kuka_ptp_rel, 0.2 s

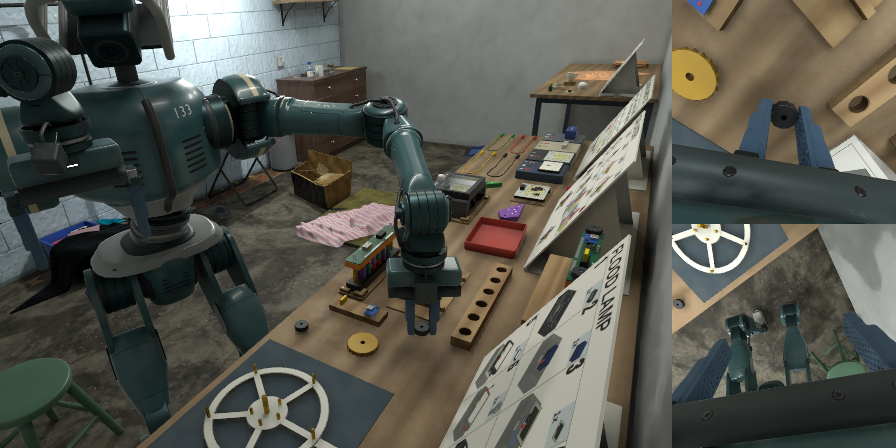R joints -37 142 58 112 -52 81 -121, 380 -161 1082, 0 0 -100, 0 -100 0, 110. L joints 89 36 -103 72 -86 77 -5, 562 245 846, 0 0 -100, 64 77 0, 24. Torso joints 352. Base. Camera 969 -195 1328, -74 51 -44, 59 80 -6

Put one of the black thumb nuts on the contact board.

R: PTP_REL {A1 -0.01, A2 0.07, A3 0.02, A4 -0.04, A5 0.02, A6 0.01, A7 0.02}
L: PTP_REL {A1 3.92, A2 1.69, A3 1.48, A4 2.42, A5 1.42, A6 4.43, A7 0.49}
L: GRIP(1.1)
